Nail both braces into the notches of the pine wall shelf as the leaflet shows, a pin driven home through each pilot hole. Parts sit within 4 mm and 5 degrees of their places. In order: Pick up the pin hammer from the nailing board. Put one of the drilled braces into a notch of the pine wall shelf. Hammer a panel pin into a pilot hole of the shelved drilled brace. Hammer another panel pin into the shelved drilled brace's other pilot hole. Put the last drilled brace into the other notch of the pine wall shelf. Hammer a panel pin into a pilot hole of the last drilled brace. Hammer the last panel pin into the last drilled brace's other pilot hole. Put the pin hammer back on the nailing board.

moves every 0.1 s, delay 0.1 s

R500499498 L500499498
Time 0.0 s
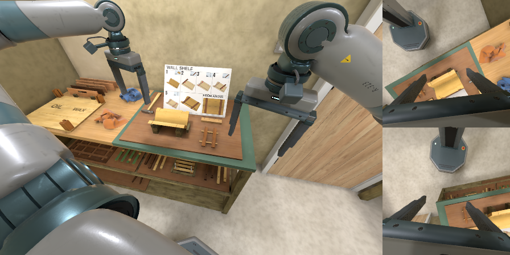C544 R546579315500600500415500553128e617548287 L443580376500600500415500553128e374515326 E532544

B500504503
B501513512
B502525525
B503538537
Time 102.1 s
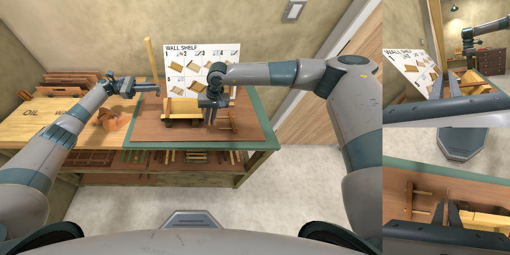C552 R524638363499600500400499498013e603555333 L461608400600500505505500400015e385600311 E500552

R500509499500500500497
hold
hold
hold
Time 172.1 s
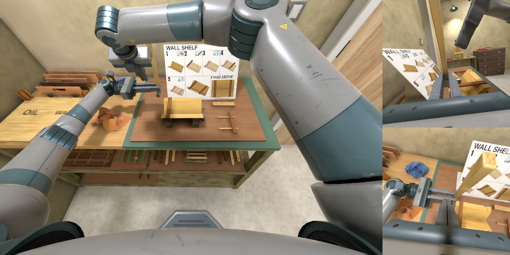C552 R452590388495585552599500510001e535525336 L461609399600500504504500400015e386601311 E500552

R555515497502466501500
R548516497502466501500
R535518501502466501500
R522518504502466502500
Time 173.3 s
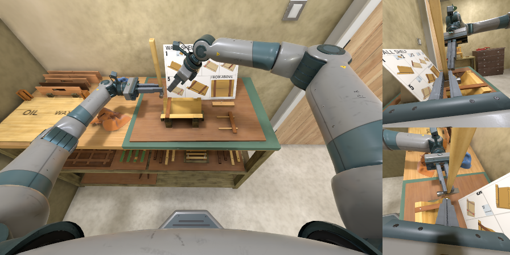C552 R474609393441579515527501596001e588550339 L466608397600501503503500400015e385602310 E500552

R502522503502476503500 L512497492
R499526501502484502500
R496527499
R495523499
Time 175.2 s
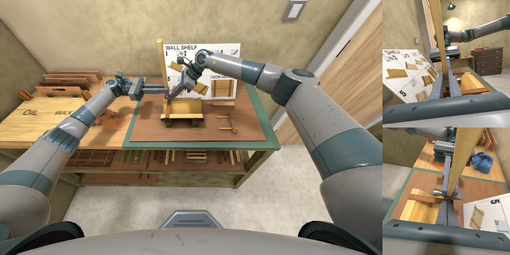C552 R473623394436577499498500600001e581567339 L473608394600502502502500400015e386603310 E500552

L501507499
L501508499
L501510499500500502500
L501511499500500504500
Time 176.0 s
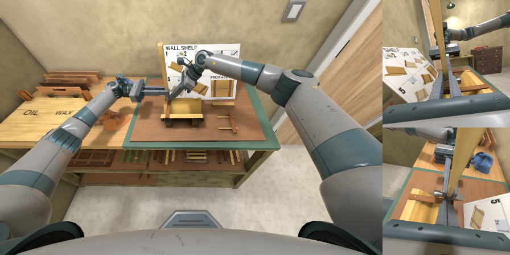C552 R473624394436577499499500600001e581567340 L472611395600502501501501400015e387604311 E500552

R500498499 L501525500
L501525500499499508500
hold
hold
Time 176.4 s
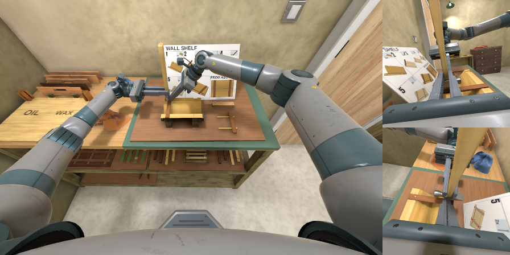C552 R473624395437577500499500600001e580567340 L472612396600503501501500400015e388604313 E500552

hold
L501519499500499506500
L501513499500499504500e497498500
L501507499500499501500
L501500499499500499500
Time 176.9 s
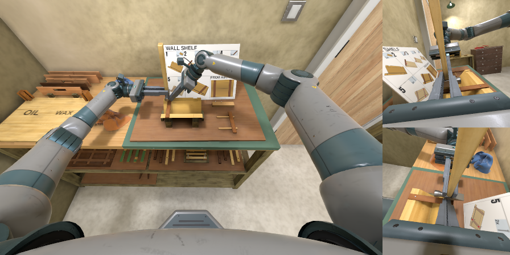C552 R473624395436577499499500600001e580567340 L472612396600503501501500400015e388604312 E500552

L501495498
L502490498500500500500
L502489497
hold
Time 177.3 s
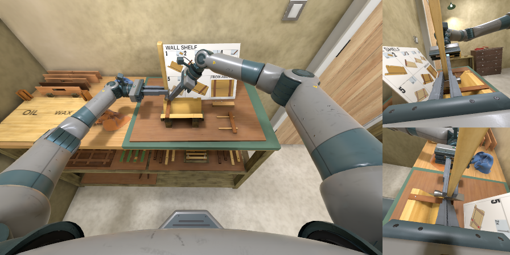C552 R473623394436577499498500600001e581567339 L472610395600502501501499400015e387603310 E500552

hold
hold
L501498499
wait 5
R501499499500500500509
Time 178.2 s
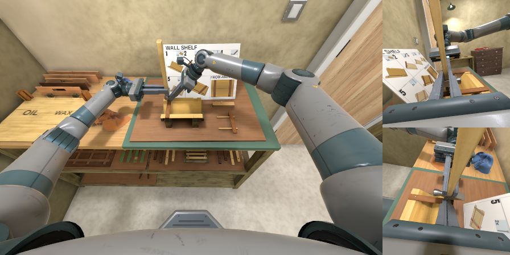C552 R473623394436577499498500600001e581567339 L472609394600501501501500400015e386603310 E500552

hold
hold
hold
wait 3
R506498498
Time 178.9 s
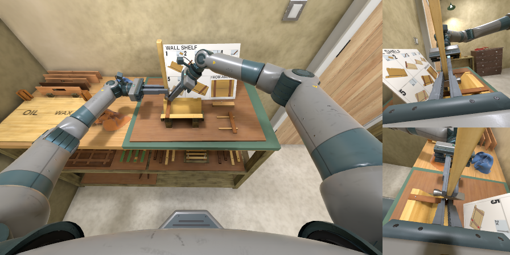C552 R473623394437577499498500600009e581567339 L472609394600501501501500400015e386603310 E500552

R512496498500500501500
R520492499500500505500
R525488499500500509500
R531482499500500515500
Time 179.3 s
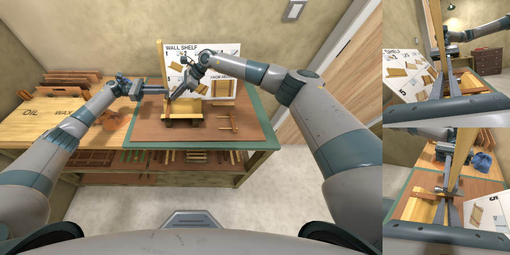C552 R477622394435576499498500600009e584567338 L472609394600501501501500400015e386603310 E500552

R535477499500500518500
R532478499500500518500 L503495499500499502500
R525482498500500514500 L505491499500499506500
R514490498 L507485499500498510500
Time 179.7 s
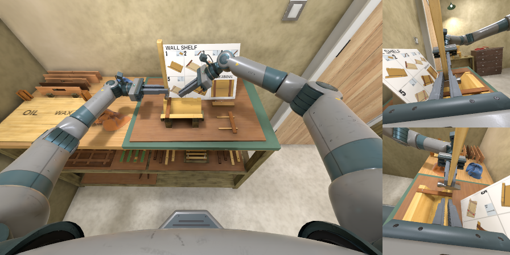C552 R487616394421562499499500600009e598573333 L473609394600503502502500400015e386603310 E500552

R506495498500500504500 L507481499500498513500
L506482499500497513500
L505485499500498510500
L503491499500499506500
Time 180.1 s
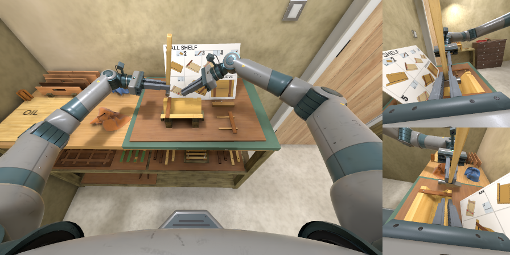C552 R490614394418558499499500600009e602576331 L475603395598517504504500400015e381596311 E500552

hold
hold
hold
L503476498
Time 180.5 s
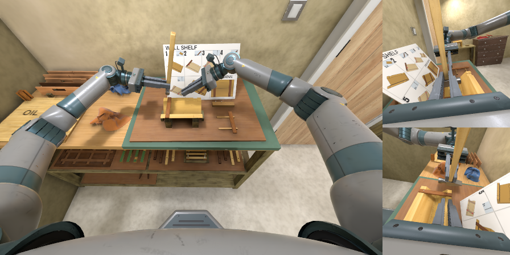C552 R490614394418558499499500600009e602576330 L475602395598521505505500400015e379593311 E500552

L506448498
L509401499
L509383498e496441521
L503450498
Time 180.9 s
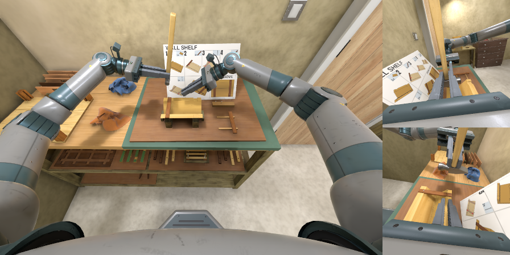C552 R490614393418558499499500600009e602576330 L477583395598521505505500400015e378587313 E500552

L496553497
L491646499
L489676501
L498593498
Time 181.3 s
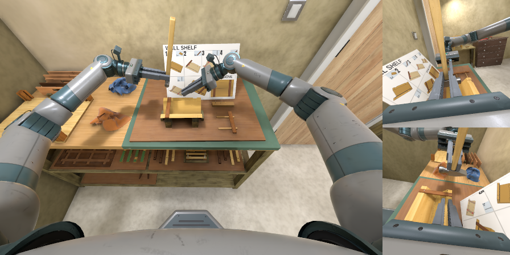C552 R490614394418558499499500600009e602576331 L476599395598520504504500400015e378588313 E500552

L508471495e495485504
L513387494
L514333500
L508381499
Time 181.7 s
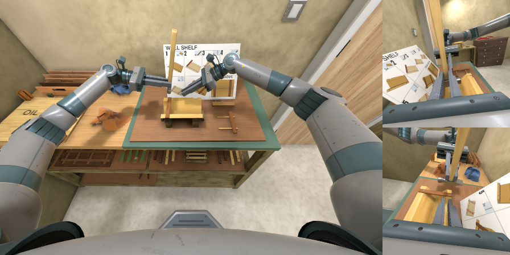C552 R490614394418558499499500600009e602576330 L478593395598521505505499400015e380592312 E500552

L501487499
L494600498500500499500
L488672498
L491627496e517559482
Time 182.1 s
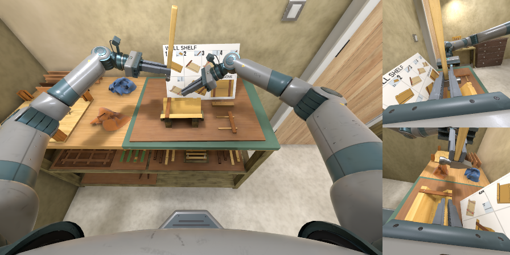C552 R490614394418558499499500600009e602576331 L478591395598521505505500400015e378584315 E500552

L502504496
L511386497
L516331496
L511381494
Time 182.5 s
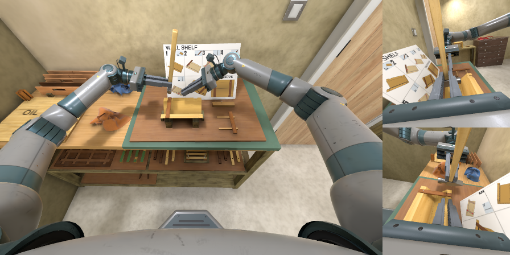C552 R490614393418558499499500600009e602576330 L478593394598521505505500400015e380592312 E500552

L500491498e501496502
L490600502
L484664505
L486648502
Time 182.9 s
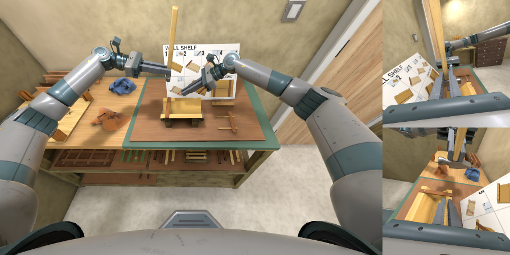C552 R490614394418558499499500600009e602577331 L478591395598521505505500400015e378584315 E500552

L497539497
L507419496e486463509
L512360496e478428520
L512343497
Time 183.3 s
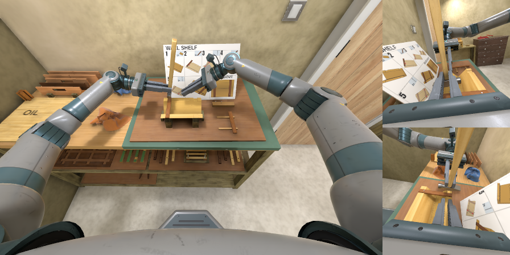C552 R490614394418558499499500600009e602576331 L477601395598520505505500400015e381596311 E500552

L504437497
L495551499
L488651499
L487673497e527581478
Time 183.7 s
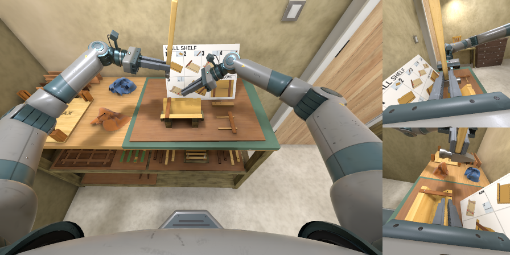C552 R489614394418557499499500600009e601577331 L477586395597522505505500400015e377581316 E500552

L494572496e510532490
L503441498e490471508
L509366498
L512334499
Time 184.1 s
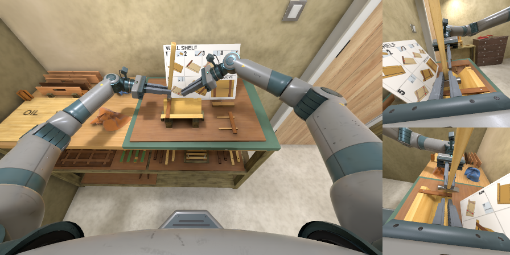C552 R490614394418558499499500600009e602576331 L476604395598520505505499400015e382597310 E500552

L506423493
L498536492
L489640495e513570478
L485672497e525580477
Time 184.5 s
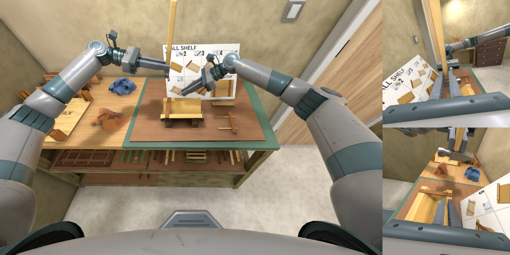C552 R489614394418557499499500600009e601577331 L477585394597522505505500400015e376581315 E500552

L494580499e513535491
Re498496502 L506451501
L514365501
L516329502
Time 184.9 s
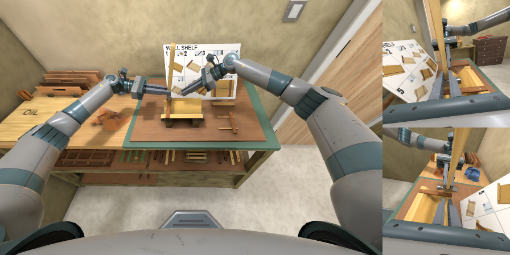C552 R490614393418558499499500600009e602576330 L476604394598520505505499400015e381597310 E500552

L507419496
L498536495
L488637497e513569479
L483674499e526581478
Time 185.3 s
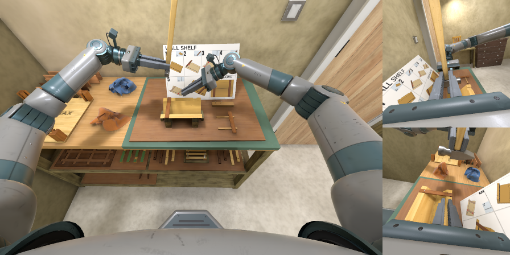C552 R490614394418557499499500600009e602575331 L477584395597522505505501400015e377581316 E500552

L490598498500500500500
L502478496
L507442495
L505471500
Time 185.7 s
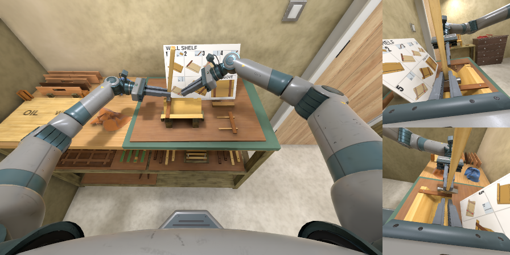C552 R490614394418558499499500600009e602575331 L475609394598520505505500400015e382599310 E500552

L499526500
L497545502
L498530501
L499516499
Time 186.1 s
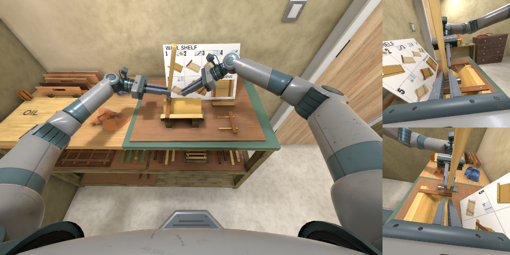C552 R490614394418558499499500600009e602575331 L475613394598521504505500400015e381597310 E500552

L500506497
hold
L500505498
hold
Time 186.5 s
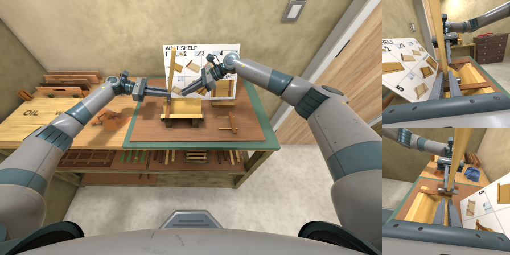C552 R490614394418558499499500600009e602575331 L475615395598520505505501400015e382599310 E500552

hold
L500498498
L502460498
L505414499e486458513
L510363499e485436521
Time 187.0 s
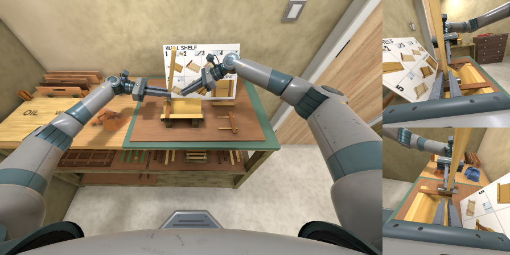C552 R490614394418558499499500600009e602575331 L475614394598521505505500400015e382598310 E500552

L513360497e492433523
L508444495e499476509
L498551496e506528492
L489639499e516570481
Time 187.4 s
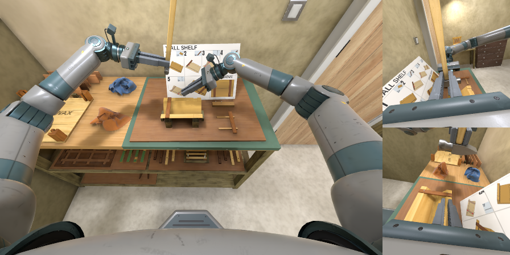C552 R490614394418558499499500600009e602575331 L478573394597523505505501400015e377578316 E500552

L485670502e530580481
L491609501e524548491
L502490501e502495504
L510401500e483448516
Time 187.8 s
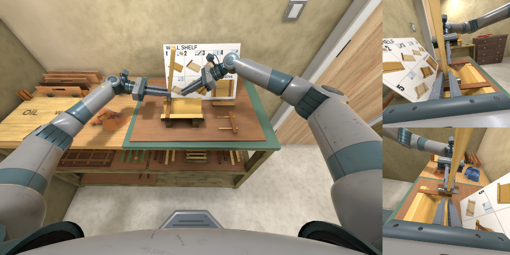C552 R490614394418558499499500600009e603575331 L475615395599516504504501400015e384600310 E500552

L517342501e482421526
L513370497
L502478494
L491587496
